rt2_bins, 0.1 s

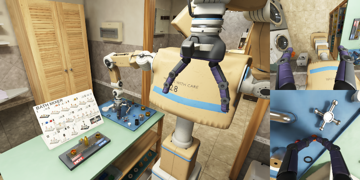R -19 -568 23, 1 1 -100, 84 54 1, 6, tips 0 -13 145, 0 10 147. L 387 120 594, 1 0 -100, 0 -100 0, 126, tips 0 75 146, 0 -74 147. Base. Camera 739 219 759, -71 -58 -40, -63 77 1

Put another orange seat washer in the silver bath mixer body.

0 129 128 133 128 128 128 255 128 128 128 128 128 128 128 127 128 128 128 128 0 128 128 128 128 128 128 128 128 128
